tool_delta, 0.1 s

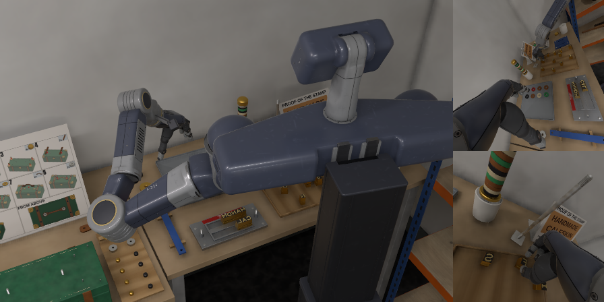R 213 1299 1477, 0 100 0, -1 0 100, 10, tips 14 29 125, 15 65 126, 6 43 74, -10 40 66, -22 39 59. L -142 1042 1207, 0 100 0, -62 0 -79, 96, tips 15 12 123, 21 -106 124, 4 -106 125, -13 -107 122, -28 -104 102. Base. Camera 2147, 0 66 75, 100 0 0

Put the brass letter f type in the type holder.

R500500510500500500501t500501500i500499500m500500500r500500499l500500499 L500500500 B500500500
